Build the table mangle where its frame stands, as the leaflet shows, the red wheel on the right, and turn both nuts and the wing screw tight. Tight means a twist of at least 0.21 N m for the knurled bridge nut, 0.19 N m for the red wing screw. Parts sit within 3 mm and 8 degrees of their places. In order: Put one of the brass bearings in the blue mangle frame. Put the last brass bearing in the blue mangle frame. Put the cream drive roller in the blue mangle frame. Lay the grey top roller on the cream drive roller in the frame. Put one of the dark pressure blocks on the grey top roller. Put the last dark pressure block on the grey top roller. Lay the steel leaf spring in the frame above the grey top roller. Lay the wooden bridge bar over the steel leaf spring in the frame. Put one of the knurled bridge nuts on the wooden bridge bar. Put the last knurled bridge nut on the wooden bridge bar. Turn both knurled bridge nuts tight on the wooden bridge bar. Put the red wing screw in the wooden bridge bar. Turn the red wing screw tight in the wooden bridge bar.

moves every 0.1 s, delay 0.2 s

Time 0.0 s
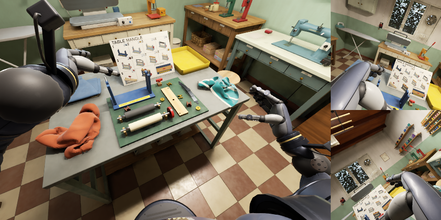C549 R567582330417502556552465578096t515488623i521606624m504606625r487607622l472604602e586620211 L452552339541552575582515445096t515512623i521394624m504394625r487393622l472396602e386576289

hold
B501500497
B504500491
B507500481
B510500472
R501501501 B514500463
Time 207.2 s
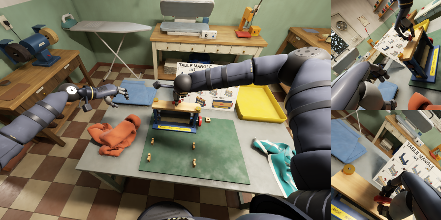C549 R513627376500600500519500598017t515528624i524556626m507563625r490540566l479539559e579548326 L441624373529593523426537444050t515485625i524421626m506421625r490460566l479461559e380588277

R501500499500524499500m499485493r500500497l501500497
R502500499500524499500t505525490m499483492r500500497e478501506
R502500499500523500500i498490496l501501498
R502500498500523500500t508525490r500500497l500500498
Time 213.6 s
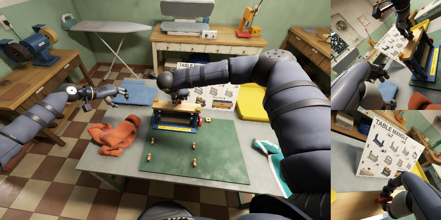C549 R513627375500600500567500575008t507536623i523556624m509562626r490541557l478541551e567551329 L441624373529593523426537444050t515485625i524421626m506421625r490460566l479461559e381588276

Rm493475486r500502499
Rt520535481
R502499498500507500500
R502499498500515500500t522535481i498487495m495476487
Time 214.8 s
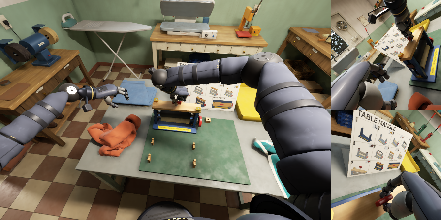C549 R513627376500600500583500555008t503536623i522553624m508564626r490543556l478542551e561553330 L441624373529593523426537444050t515485625i524421626m506421625r490460566l479461559e381588276

hold
R501499498500500500500
hold
hold
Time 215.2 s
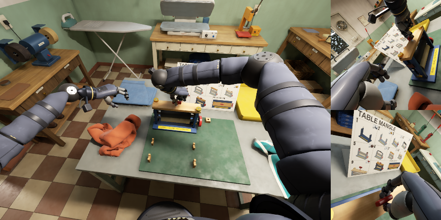C549 R513627376500600501582499557007t504536623i523553624m508564626r490543556l478542551e562553330 L441624373529593523426537444050t515485625i524421626m506421625r490460566l479461559e381588276

hold
R500499499500500500500
hold
hold
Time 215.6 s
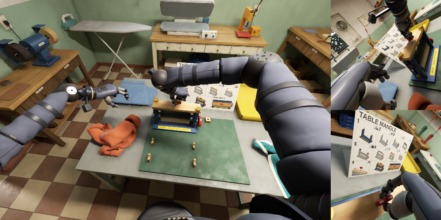C549 R512627376500600502581499558007t504536623i523552623m508564626r490543556l478542551e561553330 L441624373529593523426537444050t515485625i524421626m506421625r490460566l479461559e381588276

hold
R500500500500500500500
hold
hold
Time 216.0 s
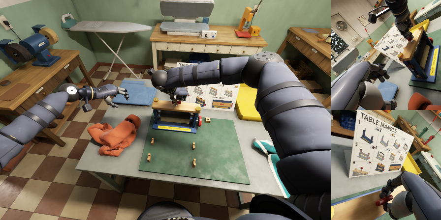C549 R512627377500600502580498560007t504536623i523552623m508564626r490543556l478542551e562553330 L441624373529593523426537444050t515485625i524421626m506421625r490460566l479461559e380588277

hold
Rt523534483m497476487
Rt514517495i499497498m498488495
Rt500499500i500501500m499500500
Rt500498500i500501500m498502500
Ri500501500
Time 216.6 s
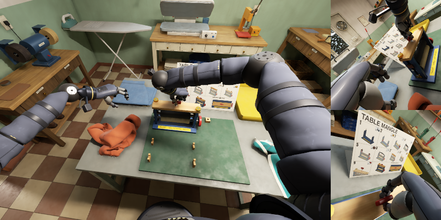C549 R512627377500600502580499559008t503535623i523553623m508564626r490543556l478542551e562553331 L441624373529593523426537444050t515485625i524421626m506421625r490460566l479461559e380588277

Ri500501500
hold
Rt513502502i500505502m498497499r500497510l501497509
Rt513506500i500502501m498495498r500497509l501497508
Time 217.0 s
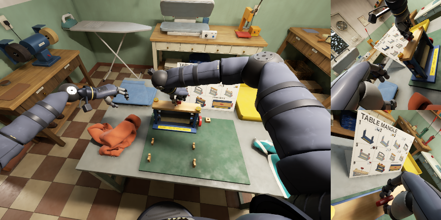C549 R512627377500600502581499559012t502533623i523554623m508566626r490543556l478542551e561553331 L441624373529593523426537444050t515485625i524421626m506421625r490460566l479461559e380588277

Rt510510498i499500500m499493497r500499503l500499502
Rt501506499i500498499m500497499
Rt496500499m501500500l500501497
Rt496498499i501501500m500502500r500500498l500501498
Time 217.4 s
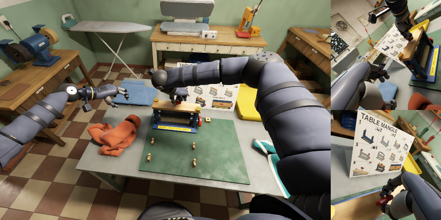C549 R512627377500600502581499559013t508533624i523556624m508566626r490541561l478540555e561553331 L441624373529593523426537444050t515485625i524421626m506421625r490460566l479461559e380588277

Rt497497499i500503500m500503500r500500498
Rt499496500i500505500m500504500
R500499499t503491501i500512501m500508500r500501500l501500501
Rt507486501i500518501m499511499r500500503l501499503
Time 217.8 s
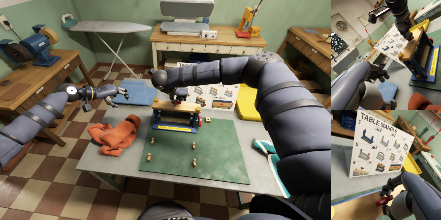C549 R512627377500600502581499559019t504530623i523558624m508569626r490541559l478541553e561553331 L441624373529593523426537444050t515485625i524421626m506421625r490460566l479461559e380588277

Rt508488501m499507499r500499504l501498503
R500500500t507493500i500510500r500499505l500498503
Rr500499503l500499502
Rt503499500m499499500r500500502l500500502
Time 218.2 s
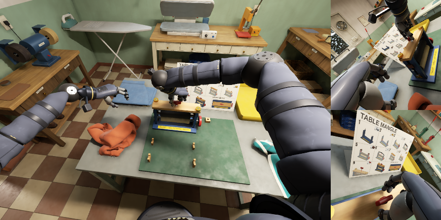C549 R512627376500600502581499558045t512517624i524575625m507578625r490540563l479539557e561553331 L441624373529593523426537444050t515485625i524421626m506421625r490460566l479461559e380588277

Rr500500502
R501497498l500500501
R503491496l500500501
R505484495501500500500
R505479494502501500500t500499500i500502501m500501500
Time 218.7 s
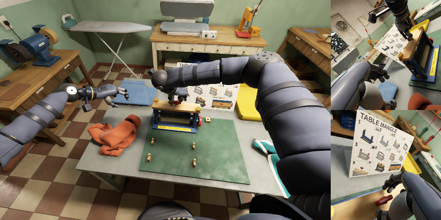C549 R513626376500600502581499559046t515516624i524577625m506577625r490540566l478539559e563551330 L441624373529593523426537444050t515485625i524421626m506421625r490460566l479461559e380588277

R508477486503503499500t500498500i500503501m500503500
R515480474505504498500t500499500i500501500m500501500
R521485465508505497500t500495500i500504500m500505500e518482494
R526489458509506497500t500499500i500501500m500501500e516477493
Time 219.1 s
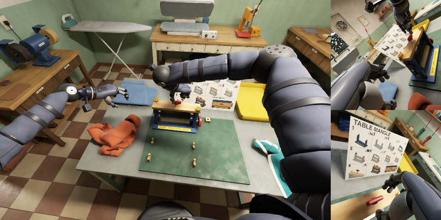C549 R517616369502600508583494556050t515515624i524579626m506579625r490540566l478539559e568546329 L441624373529593523426537444050t515485625i524421626m506421625r490460566l479461559e381588277

R529492454509506497500t500495500i500505500m500505500e511470491
R529495453509506496500e507476493
R526496457508506496500e502483495
R522497464506505497500e499484496
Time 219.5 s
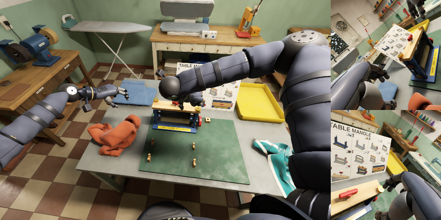C549 R529612350507597522587483547058t515511624i524583625m506583625r490540566l478539559e574535326 L441624373529593523426537444050t515485625i524421626m506421625r490460566l479461559e380588277

R517498474504504497500e497489497
R510499485
R505500493501501499500
hold
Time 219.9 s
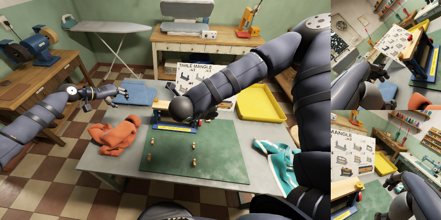C549 R536611339512595528588477541060t515510624i524584625m506584625r490540566l478539559e574531324 L441624373529593523426537444050t515485625i524421626m506421625r490460566l479461559e380588277

hold
hold
hold
hold
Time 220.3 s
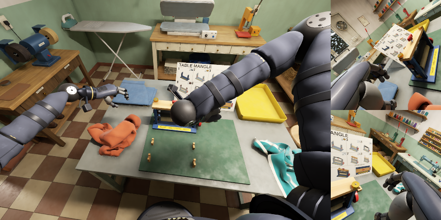C549 R537611338513595529588476540060t515510624i524584625m506584625r490540566l478539559e574531324 L441624373529593523426537444050t515485625i524421626m506421625r490460566l479461559e380588277

hold
hold
hold
hold
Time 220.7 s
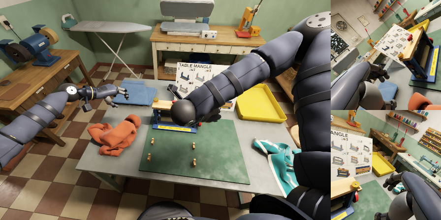C549 R537611338513595529588476540060t515510624i524584625m506584625r490540566l478539559e574531324 L441624373529593523426537444050t515485625i524421626m506421625r490460566l479461559e380588277

hold
hold
hold
hold
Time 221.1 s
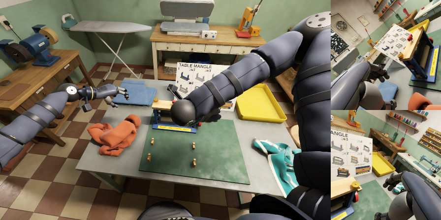C549 R537611338513595529588476540060t515510624i524584625m506584625r490540566l478539559e574531324 L441624373529593523426537444050t515485625i524421626m506421625r490460566l479461559e380588277

done
